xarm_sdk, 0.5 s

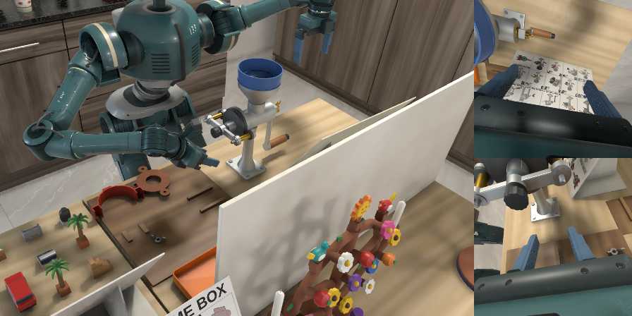R 444 -111 929, -1 80 -60, 100 1 0, 50. L 440 264 1150, 0 0 -100, 0 100 0, 110. Base. Camera 1192 -697 1682, -58 54 -62, 64 77 7
right.set_servo_cartesian([444.0, -110.8, 929.4, -179.7, -53.0, 90.3])
right.set_gripper_position(384)
left.set_servo_cartesian([440.2, 264.4, 1150.1, 180.0, 0.1, -179.9])
left.set_gripper_position(850)
base.move(0.0, 0.0, 0.0)

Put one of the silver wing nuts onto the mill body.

right.set_servo_cartesian([557.0, -118.2, 879.0, -179.6, -9.3, 89.7])
left.set_servo_cartesian([440.3, 264.5, 1149.9, 180.0, 0.0, -179.9])
base.move(-0.1, 0.0, 0.0)
